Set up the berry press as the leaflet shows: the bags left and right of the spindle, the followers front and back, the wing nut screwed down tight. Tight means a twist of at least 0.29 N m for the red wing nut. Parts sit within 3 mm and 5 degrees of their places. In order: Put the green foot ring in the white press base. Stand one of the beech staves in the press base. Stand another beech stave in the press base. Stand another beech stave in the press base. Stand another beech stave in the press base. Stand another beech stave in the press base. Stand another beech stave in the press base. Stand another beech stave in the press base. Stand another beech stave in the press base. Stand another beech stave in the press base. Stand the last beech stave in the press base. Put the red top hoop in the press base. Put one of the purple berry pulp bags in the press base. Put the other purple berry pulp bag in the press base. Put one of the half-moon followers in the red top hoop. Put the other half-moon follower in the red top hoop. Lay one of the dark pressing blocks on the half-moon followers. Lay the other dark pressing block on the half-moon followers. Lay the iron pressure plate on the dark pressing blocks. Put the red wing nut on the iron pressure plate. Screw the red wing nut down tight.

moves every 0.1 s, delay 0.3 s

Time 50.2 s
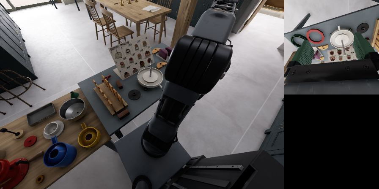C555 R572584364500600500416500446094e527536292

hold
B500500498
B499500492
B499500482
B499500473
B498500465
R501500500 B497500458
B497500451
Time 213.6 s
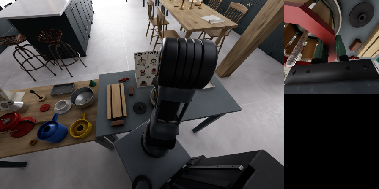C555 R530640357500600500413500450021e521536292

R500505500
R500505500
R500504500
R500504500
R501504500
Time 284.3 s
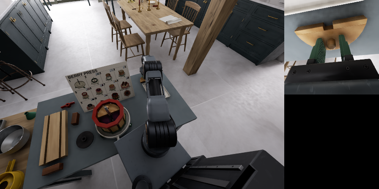C555 R509686430500600500409500459034e514597355

hold
hold
hold
hold
hold
R500490499
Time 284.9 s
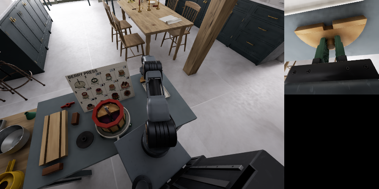C555 R509686430500600500409500459017e514597355

R499479499500498500500
R496467498500494500500
R492459495500489500500
R488454491500483500500
R484452487500478500500
R482451485500475500500
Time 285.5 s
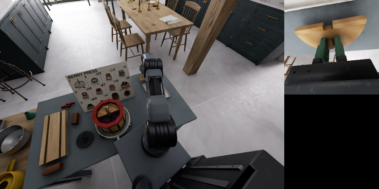C555 R509678429500600500411500455017e514591353

R481450485499474500500
R481452484499475500500
R480454484500475500500
R479454482500475500500
R479455481499475500500
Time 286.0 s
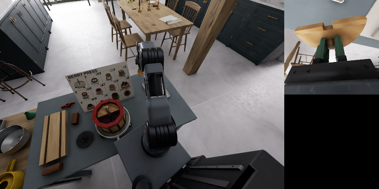C555 R500651423500600501436500423017e510571344

R479456480499475500500
R478458477500475500500
R476465472500473500500
R473474466500469500500
R471485461500468500500
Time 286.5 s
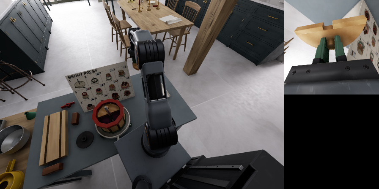C555 R488626413500600500480500402017e507557332

R472493457499468499500
R474497454499469499500
R475497453500471500500
R477497452500472501500
R479498450499472500500
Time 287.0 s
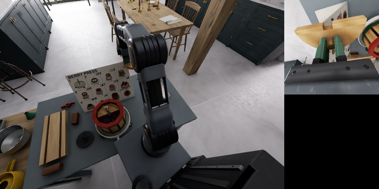C555 R474614393500600501536501407017e504546316

R482498450499473500500
R484497450499474500500
R487498449499476500500
R488499447500476500500
R490498447500475500500
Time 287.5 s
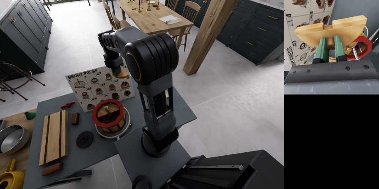C555 R462613367500600501579500439017e506539298

R493498447499475500500
R496498447499475500500
R497498448499475500500
R499498447499475500500
R501502448499474500500
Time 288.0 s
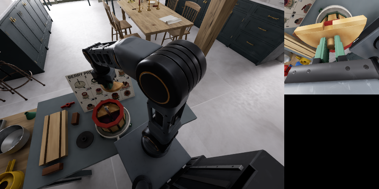C555 R456612338500600501598500483017e514535283

R503514455499477500500
R503527465499481500500
R502538480499489500500
R500543492500496500500
R499537498
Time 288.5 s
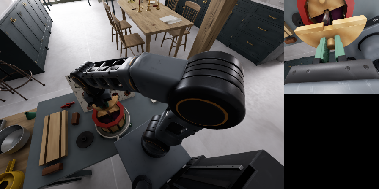C555 R455614310500600500595500530017e527535275

R500527499
R501516500
R500509500
R500504500
hold
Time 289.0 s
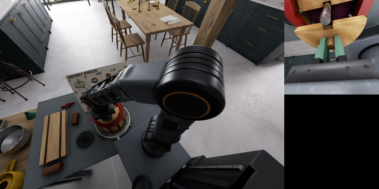C555 R456634304500600500592500540017e520535278

hold
R500500501
R499500502
R498500504
R498501505
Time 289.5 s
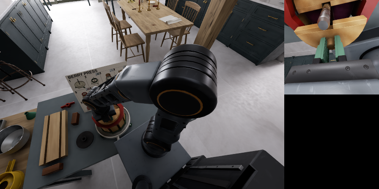C555 R456636304500600500592500540017e518535279

R498502505
R498501504
R498501504
R499502504
R499504502
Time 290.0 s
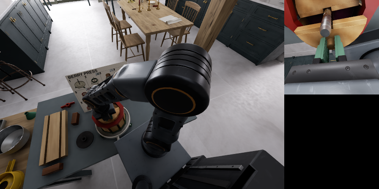C555 R455637306500600500592500540017e516535280

R500505501500500501500
R500505500
R500505500
R500505500
R501505500
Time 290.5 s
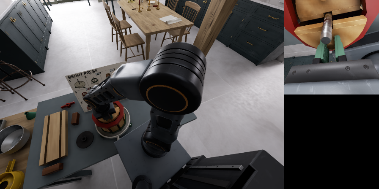C555 R455639308500600500592500540017e514535281

R501505500
R500505500
R499505500
R500505500
R500505500
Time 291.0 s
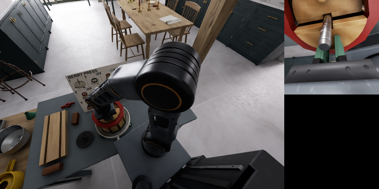C555 R455642308499600500592500540017e512535282

R500505500
R500505500
R500505500
R500505500
R500505500
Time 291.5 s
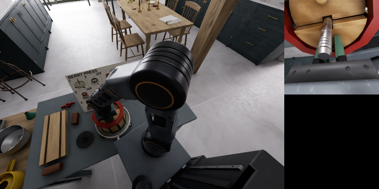C555 R454645308500600500592500540017e510535283

R500505500
R500505500
R500504500
R501502500
hold
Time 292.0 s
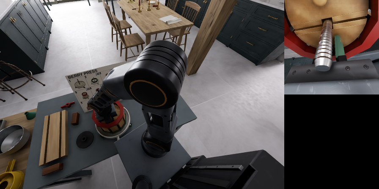C555 R454648308500600500592500540017e508536284

hold
R500500500
hold
hold
hold
R500500500500500500515
R500500500500500500506
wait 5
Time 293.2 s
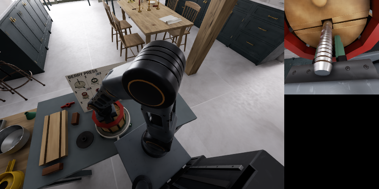C555 R454649308499600500592500540022e507536284

hold
R500491500
R499481500
R497470498
R491465494500500500540
R478475484500500499540
R465491475499501499540
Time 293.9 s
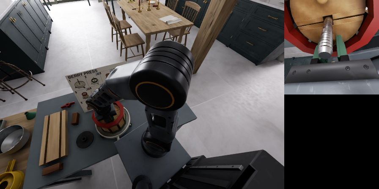C555 R454643307499600500592500540023e510535283

R458504471499501500540
R458510469500501500540
R458512468500501500540
R457514468499501500540
R459519470499501501536
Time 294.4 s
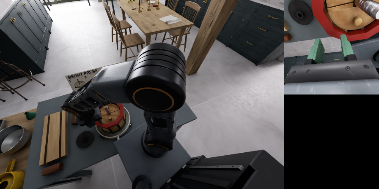C555 R438635296500600500592500539045e508536281

R461523471
R461526471
R462527472
R464528472500501500500
R464529473
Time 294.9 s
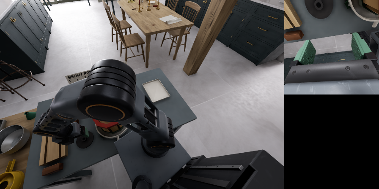C555 R416645280500600500593500537090e485542279

R463530472500501501500
R464529473
R464529473499501501500
R464529474
R465528475
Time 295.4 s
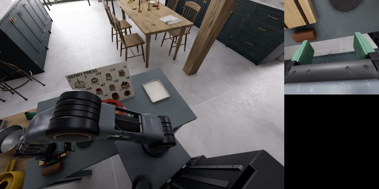C555 R396660264500600500593499536094e465557273

R468526477500501501500
R475522481
R481517486
R488511492
R494506495
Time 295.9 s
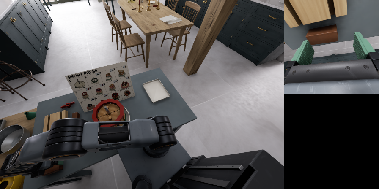C555 R377674251500600500594500534094e450579266

R497503498
hold
R500500500
hold
R500500500
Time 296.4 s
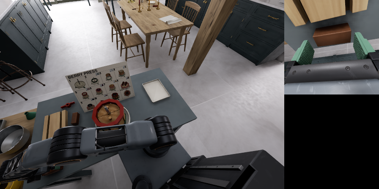C555 R372678248500600500594500534094e446589263

R500502501
R501504501
R502505501
R501505501
R500505501
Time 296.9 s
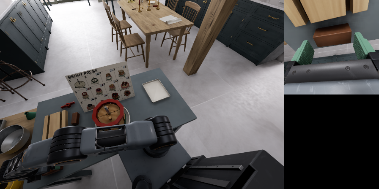C555 R372679248500600500594501534094e446589263

R500505500
R501504500
R500504499
R500504500
R500504500
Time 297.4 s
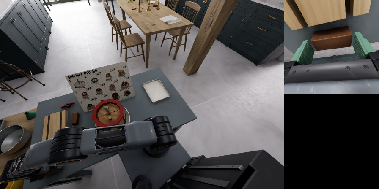C555 R373682248500600500594500534094e446590263

R501504500
R501504500
R500503500500500499500
R500501500
hold
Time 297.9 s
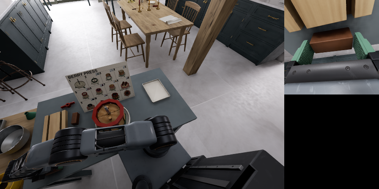C555 R373684248499600500594501534094e445592263

R500499500500500500460
R500500500500500500460
R500500500500500500460
hold
R500500500500500501460
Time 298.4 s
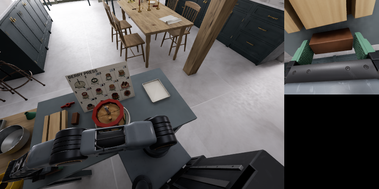C555 R373684248501600500594500534094e445593263

R500500500500500501490
R500500500500500500490
R500500500500500500490
hold
hold
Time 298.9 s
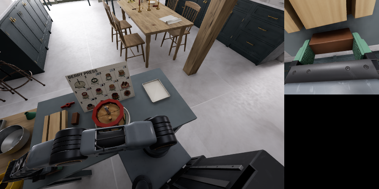C555 R373685248500600500594500534085e445592263

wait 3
R500490501
R502480502500501500500
R507470506500504500500
R513465511500507500500
R522465519500511500500
R530468525500515499500
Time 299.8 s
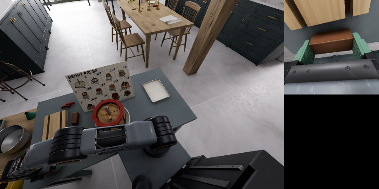C555 R373680248500600500594500534085e446589263

R533470529500517499500
R534472530500518499500
R535473531500518499500
R535473531500517499500
R534473530501517499500
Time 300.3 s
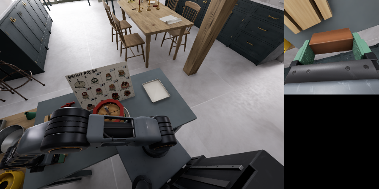C555 R386663259499600500599501512085e457567269

R533473529501518499500
R533473529500518499500
R534474529500518500500
R534474529500518500500
R535474530500517499500
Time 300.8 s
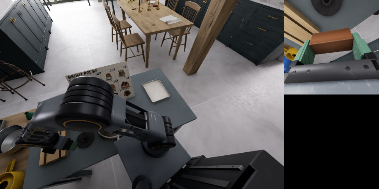C555 R405648275500600500598500478085e474549277

R535473531500517499500
R534473530501518499500
R534472530501518499500
R534473530500518499500
R535473531500518500500
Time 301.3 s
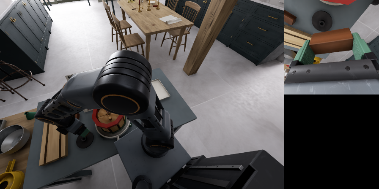C555 R424634291499600499585500447085e495539282

R535474531500518500500
R535475531500518499500
R534480531501518499500
R530498527501516499500
R525517521500513499500
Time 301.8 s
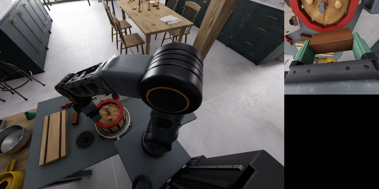C555 R443619308499600499562500422085e515535280

R514532513500507499500
R505539505
R501534501
R500525500
R500516500
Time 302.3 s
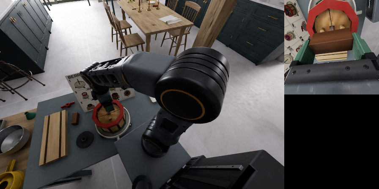C555 R457622320500600500540500408085e520535278

R500509500
hold
hold
hold
R500501500500501500500
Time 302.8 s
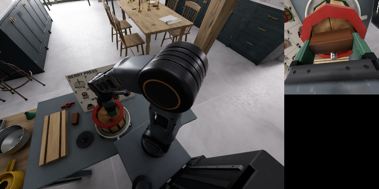C555 R457635320500600500540500409085e514535282

R501503500
R502505500
R501505500
R500505500
R500505500
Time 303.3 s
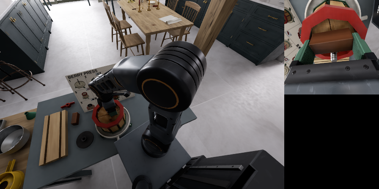C555 R458636320500600500540500408085e514535282

R500505500
R500505500
R500505500
R500504500
R500504500
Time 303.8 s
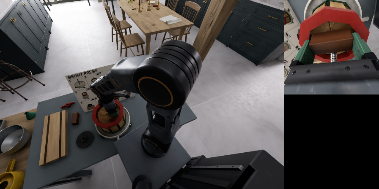C555 R458639320500600500540500408085e512535283

R500505500
R500505500
R500505500
R500504500
hold
